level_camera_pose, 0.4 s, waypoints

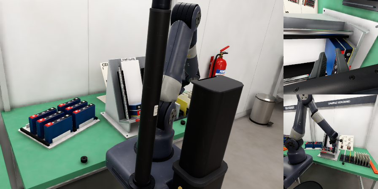R 155 493 1181, -53 71 46, 70 67 -24, 23. Base. Camera 704, 3 40 92, 100 -8 0
R539623545447571546570567476023 B500500500

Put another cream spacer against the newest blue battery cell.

R551624559451581533584554492023
